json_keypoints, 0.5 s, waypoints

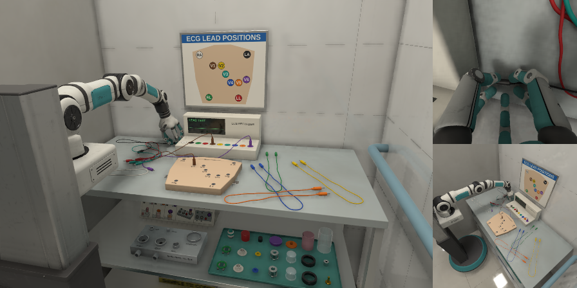R 856 -15 23, 21 -19 -96, 74 67 3, 34, tips 0 -25 146, 24 -8 146, 15 20 146, -14 20 146, -24 -8 146. Base. Camera -583 -601 570, 91 22 -35, 23 -97 -3
{"arm": {"points": [831.3, 8.0, 138.3, 836.0, -33.1, 22.5, 876.2, 2.9, 23.9], "thumb": [0.0, -25.2, 146.4], "index": [23.6, -7.5, 146.3], "middle": [14.9, 20.2, 146.2], "ring": [-14.3, 20.0, 146.3], "little": [-23.7, -7.6, 146.3]}, "base": [0.0, 0.0, 0.000]}

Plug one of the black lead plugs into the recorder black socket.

{"arm": {"points": [832.8, 7.8, 132.8, 840.3, -30.9, 17.0, 875.2, 0.2, 18.4], "thumb": [0.0, -20.2, 146.4], "index": [20.0, -6.3, 146.9], "middle": [11.9, 17.2, 146.2], "ring": [-12.2, 16.0, 146.3], "little": [-19.7, -6.6, 146.3]}, "base": [0.0, -0.2, 0.000]}
